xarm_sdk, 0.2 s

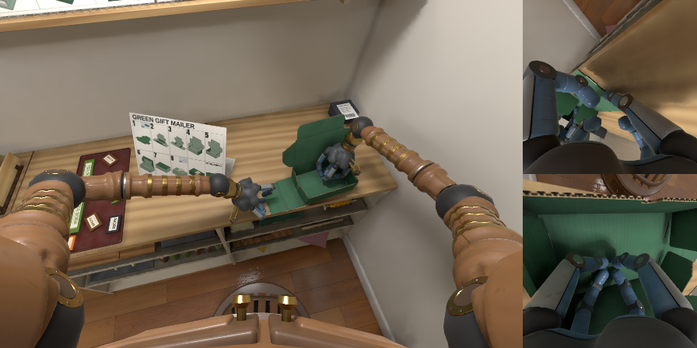R 675 -286 24, -18 28 -94, 44 88 18, 17, tips 0 -18 178, 18 0 178, 0 19 178, -18 1 178. L 547 6 12, 20 -54 -82, -28 77 -58, 12, tips 0 -3 177, 34 0 132, 0 -34 132, -34 0 132. Base. Head 1 57. Camera 101 3 922, 54 1 -84, 2 -100 0
right.set_servo_cartesian([674.6, -285.6, 24.1, 169.3, -16.6, 156.2])
right.set_gripper_position(74)
right.move_thumb(0.0, -18.0, 177.9)
right.move_index(18.4, -0.2, 178.3)
right.move_middle(0.0, 18.7, 178.4)
right.move_ring(-18.1, 0.7, 177.7)
left.set_servo_cartesian([547.0, 6.0, 11.9, -144.7, 0.2, -159.7])
left.set_gripper_position(50)
left.move_thumb(0.0, -3.2, 177.0)
left.move_index(33.8, -0.1, 131.7)
left.move_middle(0.3, -34.4, 132.0)
left.move_ring(-34.3, 0.1, 132.0)
base.move(0.0, 0.0, 0.0)
head.move(1.2, 57.3)

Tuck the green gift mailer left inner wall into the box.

right.set_servo_cartesian([671.2, -283.2, 8.6, 169.3, -17.7, 156.2])
right.set_gripper_position(143)
right.move_thumb(0.0, -33.0, 184.9)
right.move_index(18.7, -0.1, 178.5)
right.move_middle(0.1, 19.0, 178.6)
right.move_ring(-58.0, 3.1, 189.6)
left.set_servo_cartesian([551.0, -1.3, 9.9, -144.9, 0.1, -159.6])
left.set_gripper_position(68)
left.move_thumb(0.0, 0.6, 178.9)
left.move_index(33.9, -0.1, 131.8)
left.move_middle(0.5, -34.5, 131.9)
left.move_ring(-34.2, 0.0, 131.9)
base.move(-0.1, 0.1, 0.0)
